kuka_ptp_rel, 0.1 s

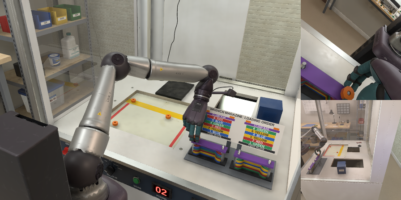R joints -13 57 -66 74 23 104 129, 457 -209 89, 0 0 -100, -100 1 0, 20, tips 15 29 124, 24 63 125, 6 63 125, -10 43 56, -22 42 51. Torso joints 604. Base. Camera -337 -417 693, 78 40 -49, 46 -89 1

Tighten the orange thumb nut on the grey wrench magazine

PTP_REL {A1 -3.06, A2 -1.67, A3 0.25, A4 3.14, A5 -3.91, A6 -5.80, A7 -6.72}
GRIP(25.6)
SET_thumb({thumb_x -0.1, thumb_y -2.0, thumb_z 0.1})
SET_index({index_x 0.0, index_y 2.4, index_z 0.0})
SET_middle({middle_x 0.0, middle_y 2.3, middle_z 0.0})
